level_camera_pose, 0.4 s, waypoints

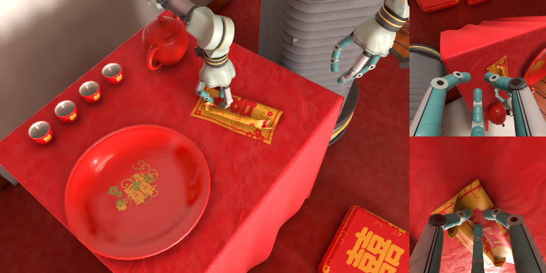R -21 816 667, -1 100 -2, 100 1 5, 27, tips 0 -23 146, 18 10 146, -18 11 146. L 290 688 624, -42 90 -11, -31 -25 -92, 30, tips 0 23 147, 20 -12 146, -20 -12 147. Camera 831, -6 83 55, 100 7 0
R495704417499600498600501505027t500500500i500500500m500500500 L572672406458590489469475408030t500500500i500500500m500500500

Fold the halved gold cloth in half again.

R494704416500600498600500504051t500489500i513507501m488506500 L572672406458590489468475409030t500501500
